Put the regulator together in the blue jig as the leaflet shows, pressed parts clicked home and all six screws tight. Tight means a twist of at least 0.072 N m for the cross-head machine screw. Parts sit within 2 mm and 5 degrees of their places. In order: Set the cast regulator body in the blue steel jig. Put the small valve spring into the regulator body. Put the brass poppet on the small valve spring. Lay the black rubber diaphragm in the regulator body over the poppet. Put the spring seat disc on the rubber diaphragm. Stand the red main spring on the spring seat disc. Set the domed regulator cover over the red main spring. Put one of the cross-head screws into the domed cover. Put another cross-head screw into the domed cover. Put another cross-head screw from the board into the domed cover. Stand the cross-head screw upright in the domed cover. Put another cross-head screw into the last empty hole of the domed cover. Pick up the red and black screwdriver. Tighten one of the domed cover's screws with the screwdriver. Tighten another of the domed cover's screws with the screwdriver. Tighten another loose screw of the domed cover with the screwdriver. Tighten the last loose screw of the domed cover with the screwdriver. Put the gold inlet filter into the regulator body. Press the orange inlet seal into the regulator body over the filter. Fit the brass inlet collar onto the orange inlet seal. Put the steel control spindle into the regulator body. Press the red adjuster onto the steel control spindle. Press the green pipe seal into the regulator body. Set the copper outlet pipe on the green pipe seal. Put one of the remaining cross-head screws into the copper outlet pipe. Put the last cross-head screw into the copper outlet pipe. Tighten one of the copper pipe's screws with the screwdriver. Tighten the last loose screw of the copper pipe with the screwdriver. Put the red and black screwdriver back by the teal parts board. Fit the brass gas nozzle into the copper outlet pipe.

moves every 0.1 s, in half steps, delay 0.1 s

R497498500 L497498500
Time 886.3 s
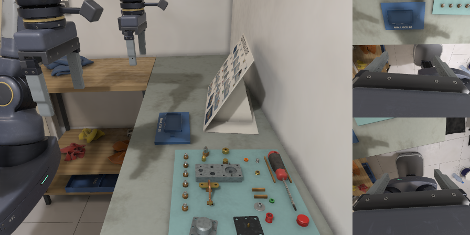C528 R444556361500600500488500401110e378499318 L466563451500600500488500401110e389502460

B501503501
B504513503
B509526506
B513538509
R501500507 L501502507 B517547512
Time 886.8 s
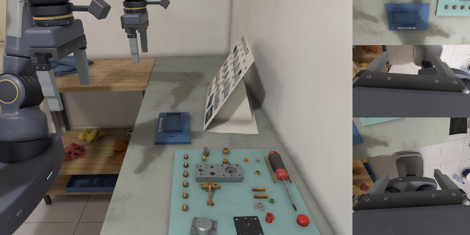C528 R447556368500600500489500401110e381499323 L468563458500600500489500401110e390502465

B520557514
B521562516
B521564516
B521562516
B519557514
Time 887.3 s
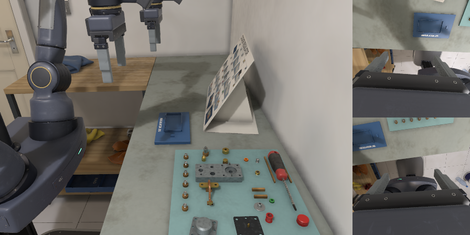C528 R462556402500600500494500400110e397499352 L478563493500600500494500400110e399502494

B517551513
B513539510
B510529507
R497500494 B506515504
hold
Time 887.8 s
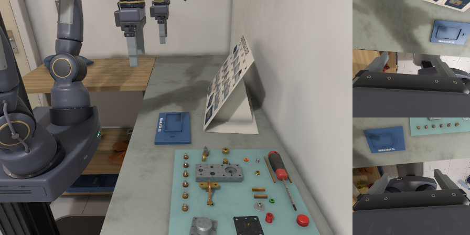C528 R471556427500600500498500400110e409499377 L484563518500600500498500400110e405502519

hold
hold
hold
hold
hold
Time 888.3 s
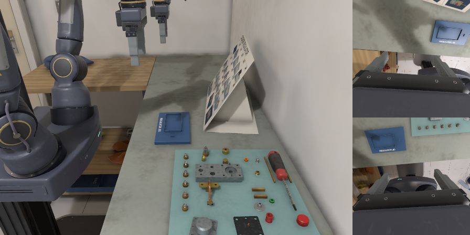C528 R471556426500600500498500400110e410499377 L484563518500600500498500400110e405502519

hold
R507508484
R521518470
R540532447
R554542430
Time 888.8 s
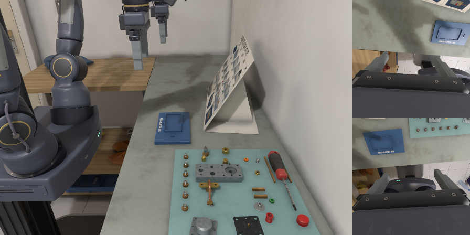C528 R474559423500600500498500400110e410499377 L484563518500600500498500400110e405502519

R563550418
R563552416
R561550417
R561552417
R564552417
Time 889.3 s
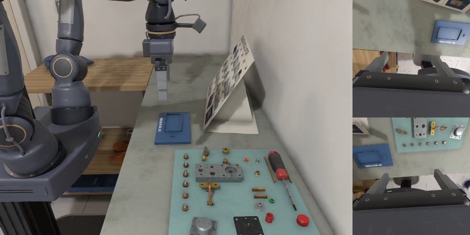C528 R492573400499600500498500400110e419502375 L484563518500600500498500400110e405502519

R564552417
R564550417
R564552417
R563552418
R561552420
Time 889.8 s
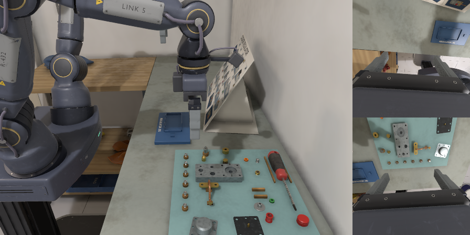C528 R507586381499600500498500400110e430507373 L484563518500600500498500400110e405502519

R561550420
R560548421
R547538440
R531526458
R514510480
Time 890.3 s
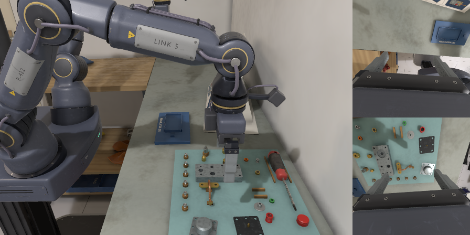C528 R522598363499600500498500400110e445518369 L484563518500600500498500400110e405502519

hold
hold
hold
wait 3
R496496501
hold
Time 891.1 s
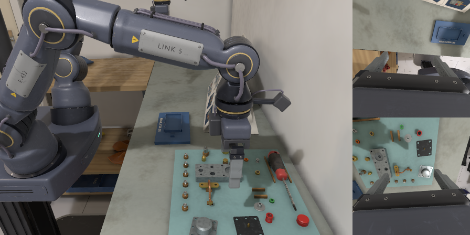C528 R523599361500600500498500400110e447520369 L484563518500600500498500400110e405502519

hold
hold
R498498513
R497500528
R497512554
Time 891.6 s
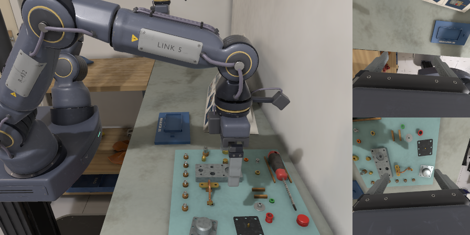C528 R523598363500600500498500400110e447520369 L484563518500600500498500400110e405502519

R497528574500502500500
R498544589
R496550588501502499460
R497556582501502499460
R495558569500502500460
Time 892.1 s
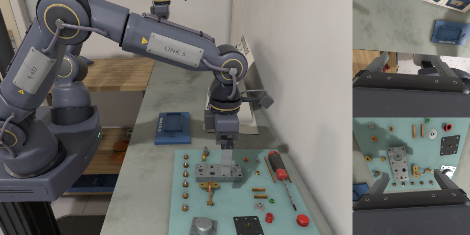C528 R522608382500600500496500400110e449520376 L484563518500600500498500400110e405502519

R497552548500502500460
R498536524501500499472
R497518506
R497506500
R499500499500500500500
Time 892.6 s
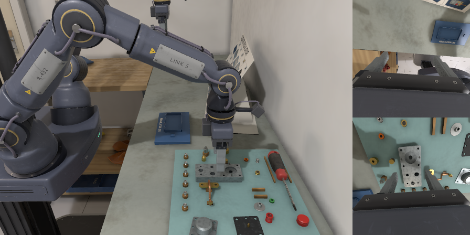C528 R522618391500600500496500400065e453523381 L484563518500600500498500400110e405502519

hold
hold
hold
R497516500
R496534499
R496544499
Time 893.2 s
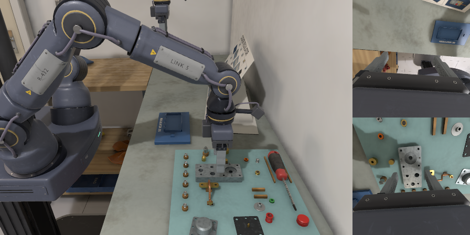C528 R522620391500600500496500400065e453523381 L484563518500600500498500400110e405502519

R499536499500500500494
R499522499
R499510499
R497502500500500500504
hold
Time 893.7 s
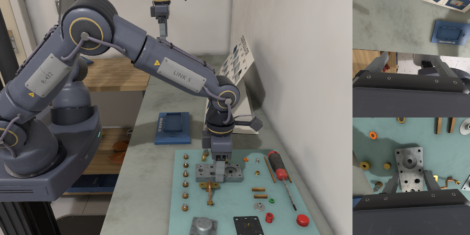C528 R522627391500600500496500400059e456526381 L484563518500600500498500400110e405502519

R499498501500500500487
hold
hold
hold
hold
R499498499
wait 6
R499480499 L498504513
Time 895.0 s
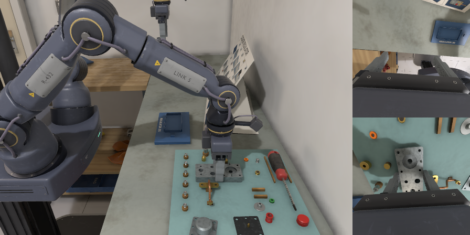C528 R522627391500600500496500400056e456526381 L484563518500600500498500400110e405502519

R497460500499494499500 L500510528
R494426511500474497500 L502518554
R486406528500452500500 L505524574
R471420562500434500500 L506530586
R457454596500424500500 L506530583
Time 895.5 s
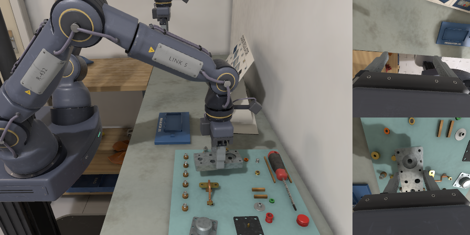C528 R521615393500600500513500401056e451521380 L485567528500600500498500400110e407502520

R448484616499426501500 L504522564
R445492621500430500500 L500514542
R445496621500436500500 L500506520
R444496623500434500500
R444498623500434500500
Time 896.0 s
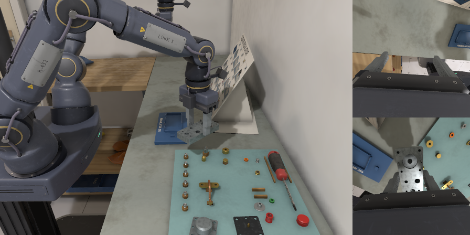C528 R509609421500600500569499428056e447516387 L486572542500600500498500400110e411504522

R445498621501436501500
R448500618501434501500
R448506618500432500500
R451526604500442500500
R461544583500460500500
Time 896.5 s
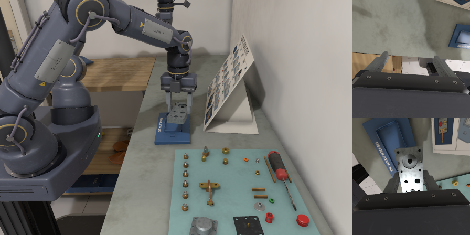C528 R495610455500600499599500485056e448519403 L486572542500600500498500400110e411504522

R477550545501478501500
R491542514
R499524499
hold
hold
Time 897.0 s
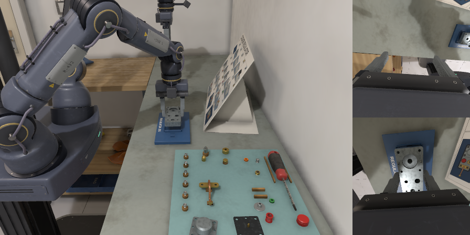C528 R491621464499600500600501498056e452524408 L486572542500600500498500400110e411504522

R497496497
hold
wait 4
L496496496
hold
L496496496
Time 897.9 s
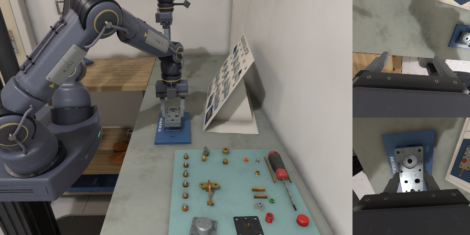C528 R491621464499600500600501498056e452524408 L486572542500600500498500400110e411504522

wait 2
R499498499
R499502496
R499506496500500497500
R497508497
R497506500
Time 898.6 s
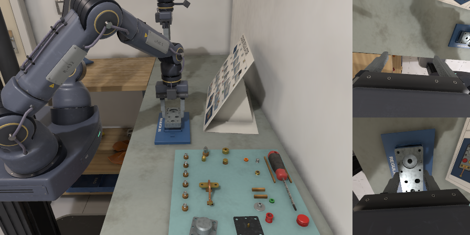C528 R491622464500600499600500498056e452524408 L486572542500600500498500400110e410504522

R499506499
R499506499
R499506499
R499506499
R500506497
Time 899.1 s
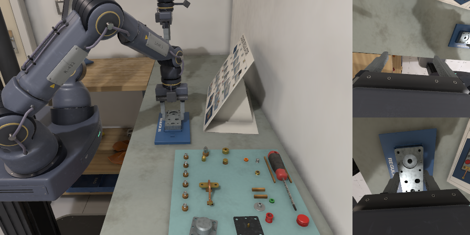C528 R491625464501600499600499498056e452525409 L486572542500600500498500400110e410504522

R499506499
R499506499500500500500
R499506499
R500506497
hold
R499502496
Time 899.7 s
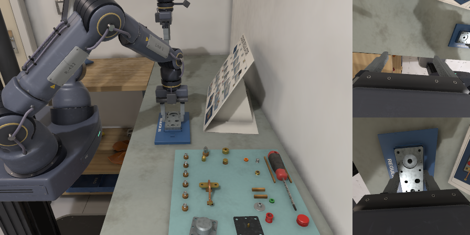C528 R491626464500600500600500498056e453525409 L486572542500600500498500400110e411504522

hold
hold
hold
R499496499
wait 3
R499498499500500500515
R499498499500500500507
hold
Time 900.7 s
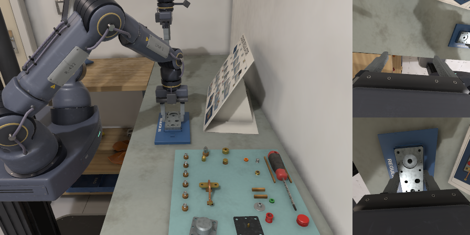C528 R491626464500600500600500498056e453525409 L486572542500600500498500400110e410504522

hold
hold
hold
hold
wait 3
R497484497
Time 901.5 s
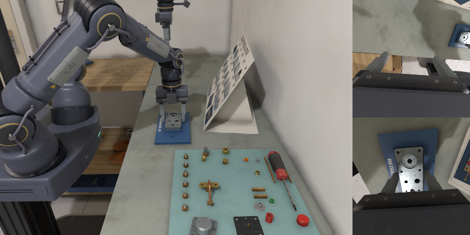C528 R491626464500600499600500498063e453525409 L486572542500600500498500400110e410504522

R500466494500502500500
R511442486501512499500
R524432473501524499500
R537448461503532500500
R548474452504536499500
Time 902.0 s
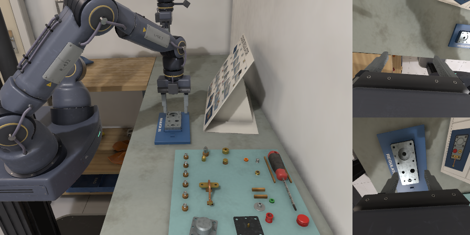C528 R495613460500600501599500484063e450521404 L486572542500600500498500400110e410504522

R561492440504538499500
R571496430504540499460
R577498424504540499460
R580498421504540499460
R577500421503540497500
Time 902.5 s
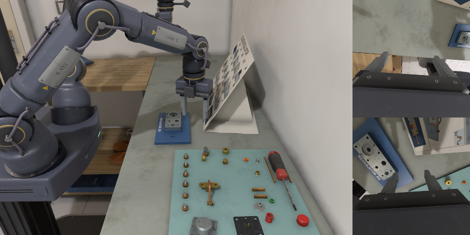C528 R514612442502600504587500451059e454524397 L486572542500600500498500400110e410504522

R578500423503540497463
R580498421503540497500
R580498421503538497500
R578498423501538496500
R581498420501540496500
